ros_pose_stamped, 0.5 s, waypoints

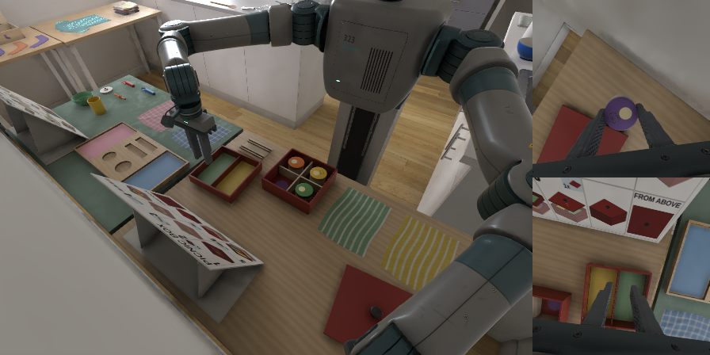R 561 -297 160, 0 0 -100, 8 -100 0, 35. L 792 323 88, 0 1 -100, 70 -71 0, 58. Base. Camera 901 234 722, -52 -42 -75, -61 80 -3
right_pose: {position: {x: 0.5609, y: -0.2966, z: 0.1603}, orientation: {x: 0.999, y: 0.039, z: 0.001, w: 0.002}}
right_gripper: {position: 0.0349}
left_pose: {position: {x: 0.7924, y: 0.3235, z: 0.0878}, orientation: {x: -0.926, y: -0.379, z: -0.003, w: 0.002}}
left_gripper: {position: 0.0582}
base: {forward: 0.0000, left: 0.0000, turn_left: 0.000}

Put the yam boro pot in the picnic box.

right_pose: {position: {x: 0.5610, y: -0.2967, z: 0.1602}, orientation: {x: 0.999, y: 0.039, z: 0.001, w: 0.002}}
left_pose: {position: {x: 0.7541, y: 0.2650, z: 0.1219}, orientation: {x: -0.926, y: -0.379, z: -0.002, w: 0.002}}
left_gripper: {position: 0.0534}
base: {forward: -0.0001, left: 0.0000, turn_left: 0.000}
